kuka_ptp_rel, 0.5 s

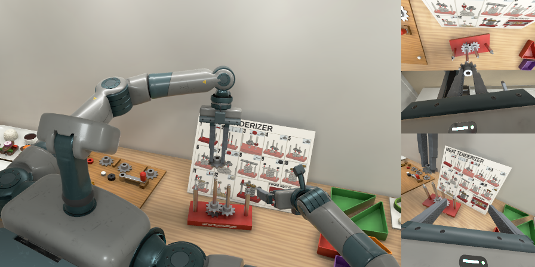R joints 98 77 -102 128 -112 31 -155, 608 -274 228, 65 53 -54, 63 -78 0, 128. L joints 98 7 -86 65 -64 100 -94, 617 -46 256, -32 -14 -94, 40 -92 -1, 25. Torso joints 731. Base. Camera -460 -565 1169, 73 39 -57, 49 -87 2

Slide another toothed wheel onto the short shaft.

R: PTP_REL {A1 0.00, A2 -0.07, A3 0.03, A4 0.03, A5 -0.12, A6 0.08, A7 0.16}
L: PTP_REL {A1 -2.24, A2 -3.52, A3 -0.88, A4 -3.45, A5 -1.79, A6 -1.86, A7 -0.94}
L: GRIP(0.4)
